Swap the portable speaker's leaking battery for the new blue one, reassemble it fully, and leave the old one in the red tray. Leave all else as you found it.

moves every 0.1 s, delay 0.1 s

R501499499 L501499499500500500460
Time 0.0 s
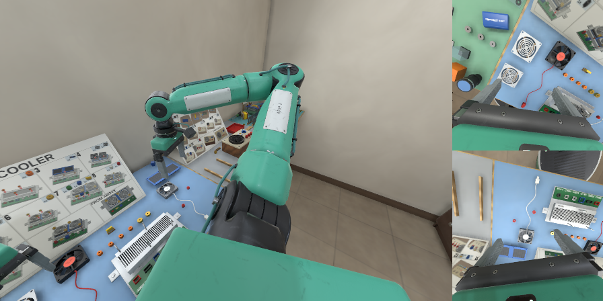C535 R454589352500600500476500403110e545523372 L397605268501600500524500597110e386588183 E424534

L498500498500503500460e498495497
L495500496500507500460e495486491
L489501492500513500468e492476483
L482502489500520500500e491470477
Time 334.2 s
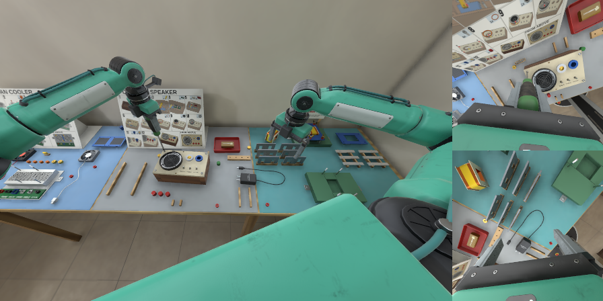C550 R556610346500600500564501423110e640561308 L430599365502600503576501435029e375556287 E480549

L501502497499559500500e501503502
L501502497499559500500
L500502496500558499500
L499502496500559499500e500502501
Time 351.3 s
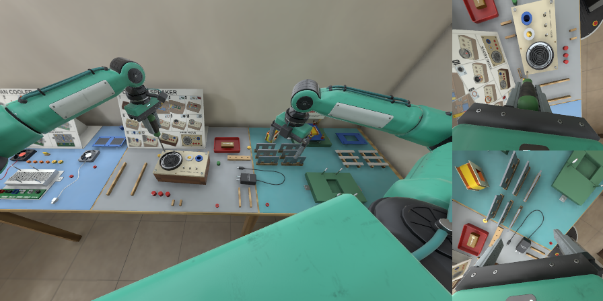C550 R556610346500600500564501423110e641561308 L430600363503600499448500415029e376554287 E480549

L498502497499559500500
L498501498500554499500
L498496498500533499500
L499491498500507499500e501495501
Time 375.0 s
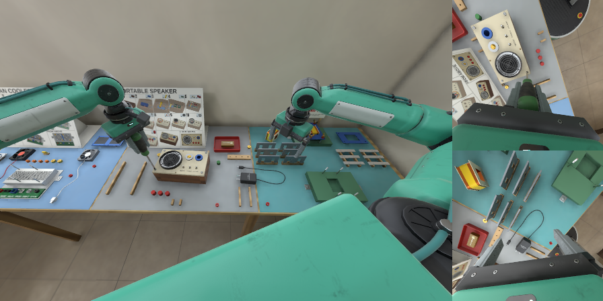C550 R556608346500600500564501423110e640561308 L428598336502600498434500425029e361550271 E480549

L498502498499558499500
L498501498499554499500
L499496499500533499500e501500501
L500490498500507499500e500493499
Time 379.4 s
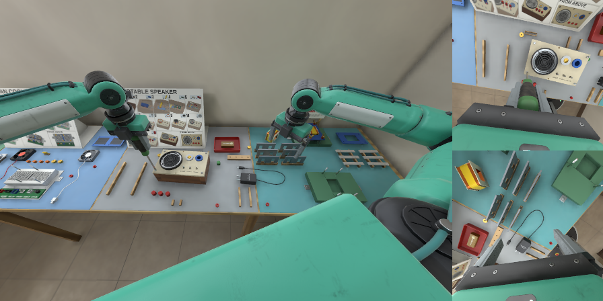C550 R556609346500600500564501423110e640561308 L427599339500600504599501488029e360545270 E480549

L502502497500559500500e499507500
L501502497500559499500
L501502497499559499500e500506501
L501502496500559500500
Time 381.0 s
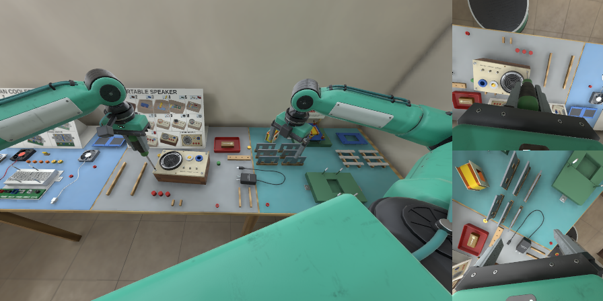C550 R556610346500600500564501423110e641561308 L427598336500600497400500506029e361550271 E480549

L502497500501445500500e500498500
L502498500501444500500
L501500500500442500500e499498499
L501500500500442499500
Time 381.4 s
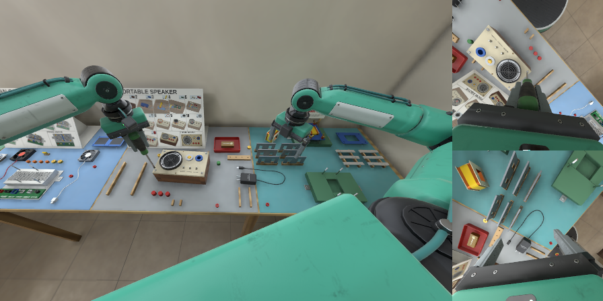C550 R556609346500600500564501423110e641561308 L428596336502600498423501437029e361549271 E480549

L500498501501442499500e500496499
L500499501500442500500
L500499501500442500500e501493500
L499499501500442500500
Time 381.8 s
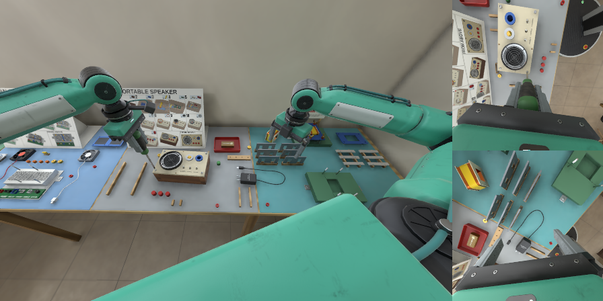C550 R556609346500600500564501423110e641561308 L428596337504600500498501400029e360547270 E480549

L498498501501443500500
L498499501501443500500e501494500
L498499500500443499500
L497499499500442499500
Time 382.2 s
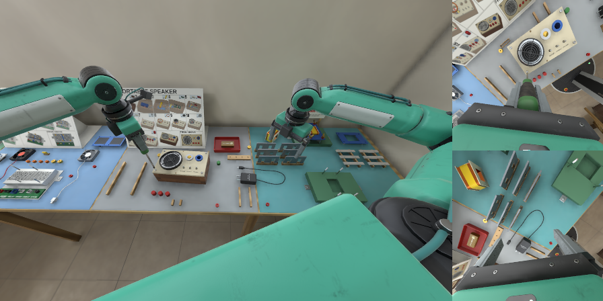C550 R556609346500600500564501423110e641561308 L428596338502600503574501433029e360544270 E480549

L497499499500443500500e501495501
L497499499501443500500
L497499499501442500500e502493501
L497500497500442499500
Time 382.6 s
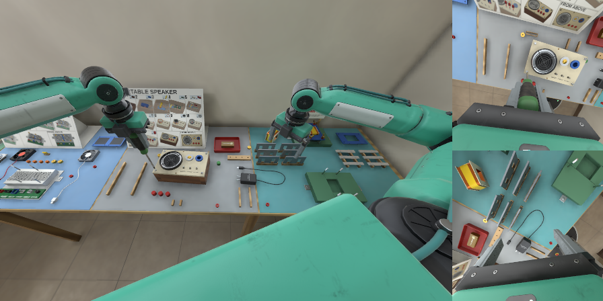C550 R556609346500600500564501423110e641561308 L427596338499600504599500513029e361542270 E480549

L498499497500442499500e503494502
L498500497500442500500
L498500497501443500500
L499500496501446500500e502495501
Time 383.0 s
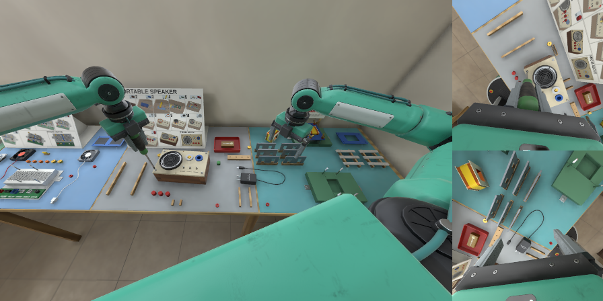C550 R556609346500600500564501423110e641561308 L426597338497600502555500584029e362539270 E480549

L499499497500467500500e502495501
L500499498500488500500
hold
hold
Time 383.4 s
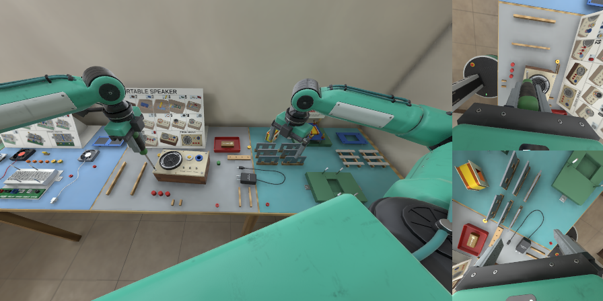C550 R556609346500600500564501423110e641561308 L426597337496600500506500600029e362538270 E480549

L499500499
L499502500
L499505500
L500507499500504500500
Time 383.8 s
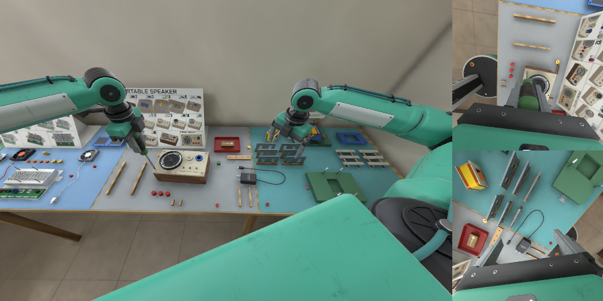C550 R556609346500600500564501423110e641561308 L426598337496600500506500600029e362538270 E480549

L500505499500524500500
L500502500500546500500e499505500
L500502501500556500500
L501502501500557500500
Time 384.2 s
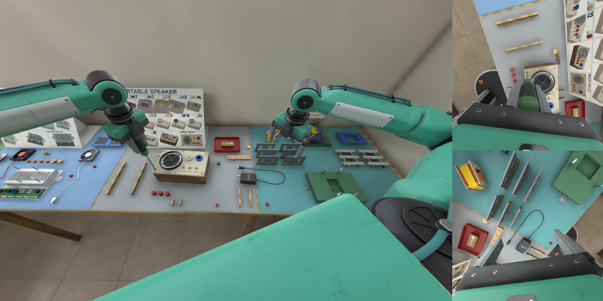C550 R556609346500600500564501423110e640561308 L426599338496600502549500587029e362540270 E480549

L501502501500559500500e498506499
L502502500500559500500
L502502500500559500500
L502502499500559500500
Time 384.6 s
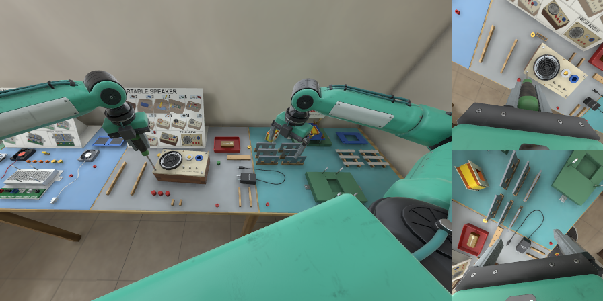C550 R556609346500600500564501423110e640561308 L427599339498600504598501520029e361542270 E480549

L502502499500558499500e498507499
L502502498500558499500
L502502497500559499500
L501502497500559499500e499507500
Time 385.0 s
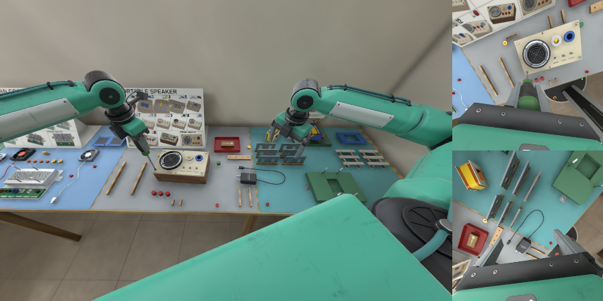C550 R556609346500600500564501423110e641561308 L428599338502600503579501439029e361544270 E480549

L501502497500559499500
L501502496500558499500
L500502496500558499500e500506501
L500502496500558499500e500505501
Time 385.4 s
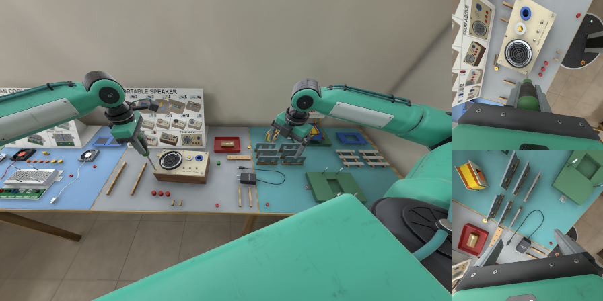C550 R556609346500600500564501423110e641561308 L428599337503600500504500400029e360547270 E480549

L499502497500558499500e501505502
L499502497500559500500
L498502497500558499500
L498502497500558499500e500506501
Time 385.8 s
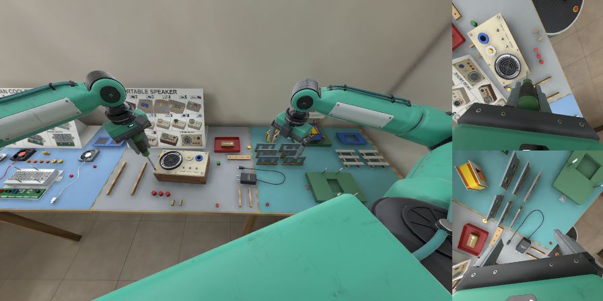C550 R556609346500600500564501423110e640561308 L428599336502600497420500441029e361549271 E480549

L497502498500558499500
L498501498500555499500
L498496499500533499500e501500501
L500491499500508499500e501493500
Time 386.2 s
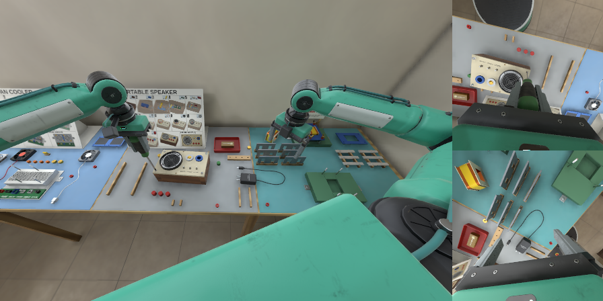C550 R556610346500600500564501423110e641561308 L427599336500600496400500507029e361550271 E480549

L501490498501477500500
L501494498501454500500
L502498499500445500500e500498500
L501500500500443500500
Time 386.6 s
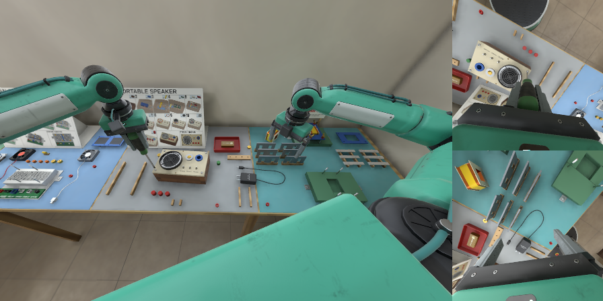C550 R556609346500600500564501423110e641561308 L428596336502600497407501464029e361548271 E480549

L501499501501443500500e500495499
L501499500501443500500
L501498500500442499500
L500499501500443499500e500494499
